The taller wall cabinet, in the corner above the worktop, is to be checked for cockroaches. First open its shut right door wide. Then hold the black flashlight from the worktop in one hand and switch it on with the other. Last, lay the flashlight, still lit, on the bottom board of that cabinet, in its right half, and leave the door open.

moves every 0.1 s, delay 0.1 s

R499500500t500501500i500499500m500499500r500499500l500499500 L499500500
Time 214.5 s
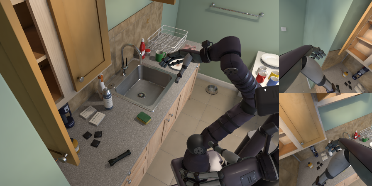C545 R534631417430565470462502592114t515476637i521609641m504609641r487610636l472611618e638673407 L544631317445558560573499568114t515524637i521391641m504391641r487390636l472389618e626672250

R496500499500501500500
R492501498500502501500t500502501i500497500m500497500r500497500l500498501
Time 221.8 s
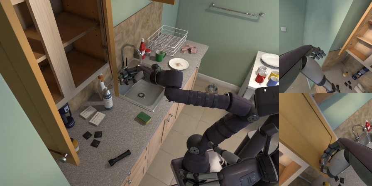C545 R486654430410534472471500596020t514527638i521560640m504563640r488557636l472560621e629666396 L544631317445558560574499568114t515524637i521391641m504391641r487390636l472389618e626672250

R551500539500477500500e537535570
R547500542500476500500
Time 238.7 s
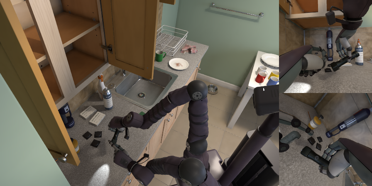C545 R468765432499596528403493522021t515523639i520559640m504558640r488557636l472556621e570657415 L470768399467556576580560491000t534412606i530382640m505468567r491471561l479470556e552679326

Rt498534488m501489495r500494498 L486496482
hold
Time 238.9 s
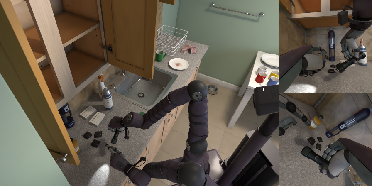C545 R468765432499596528403493522021t515523639i520559640m504558640r488557636l472556621e570657415 L467767395467556576580559490000t534412606i530382640m505468567r491471561l479470556e550680324

hold
hold
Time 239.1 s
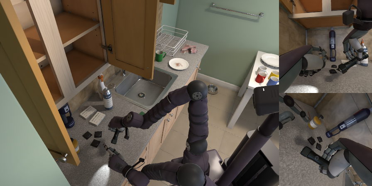C545 R468765432499596528403493522021t515523639i520559640m504558640r487557636l472556621e570657415 L466767395467556576580560491000t534412606i530382640m505468567r491471561l479470556e550680323

hold
R503488505500500502500
R505476510499501504500
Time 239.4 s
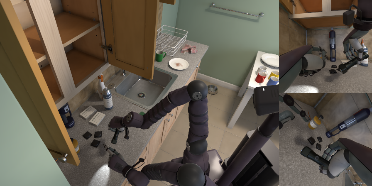C545 R468764432499596527403493521021t515523639i520559640m504558640r487557636l472556621e571657414 L466767395467556576580560491000t534412606i530382640m505468567r491471561l479470556e550680323

R507457516499503507500
R507442518498505510500
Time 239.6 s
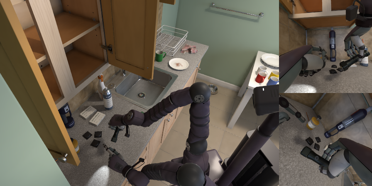C545 R469759434496596527403490523021t515523639i520559640m504558640r487557636l472556621e574655405 L466767395467556576580560491000t534412606i530382640m505468567r491471561l479470556e550680323

R505432518498505512500
R503428516497505513500
